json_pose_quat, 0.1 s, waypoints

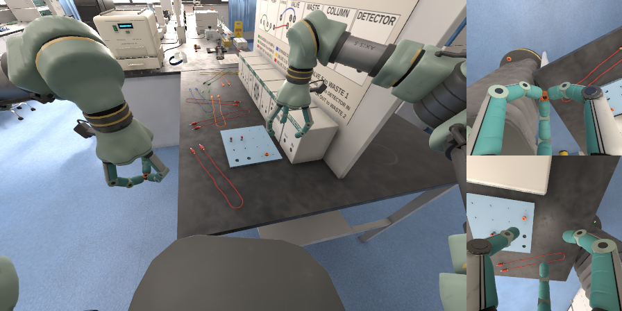R 547 -134 1016, -1 0 -100, -99 11 1, 77, tips 0 -53 147, 37 21 145, -38 22 146. L 329 211 1027, 0 0 -100, 96 29 0, 11, tips 0 14 132, 12 -5 132, -12 -7 132. Base. Head 3 45. Camera 107 5 1334, 70 4 -71, 5 -100 0
{"right": {"position": [0.547, -0.134, 1.016], "rotation": [0.006, 0.667, -0.745, -0.005], "gripper": 0.077, "thumb": [0.000, -0.053, 0.147], "index": [0.037, 0.021, 0.145], "middle": [-0.038, 0.022, 0.146]}, "left": {"position": [0.329, 0.211, 1.027], "rotation": [0.001, -0.597, -0.802, 0.000], "gripper": 0.011, "thumb": [0.000, 0.014, 0.132], "index": [0.012, -0.005, 0.132], "middle": [-0.012, -0.007, 0.132]}, "base": [0.000, 0.000, 0.000], "head": [0.053, 0.785]}

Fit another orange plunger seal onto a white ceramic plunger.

{"right": {"position": [0.612, -0.117, 0.952], "rotation": [0.001, 0.897, -0.442, 0.000], "gripper": 0.051, "thumb": [0.000, -0.039, 0.142], "index": [0.023, 0.013, 0.133], "middle": [-0.025, 0.014, 0.133]}, "left": {"rotation": [0.002, -0.597, -0.802, -0.001], "gripper": 0.008, "thumb": [0.000, 0.012, 0.132], "index": [0.010, -0.005, 0.131], "middle": [-0.011, -0.006, 0.132]}, "head": [0.056, 0.786]}
